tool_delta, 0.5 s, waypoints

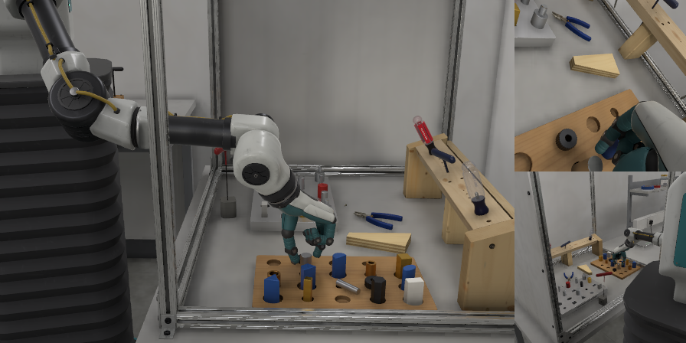R 85 478 964, 1 100 0, 88 0 48, 17, tips 15 24 124, 15 70 125, 6 43 74, -10 40 66, -21 39 59. Base. Camera 1315, 0 32 95, 100 1 0

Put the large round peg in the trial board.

R500500506500500500493t500506500i500496500m500500500r500500500l501500500 B500500500
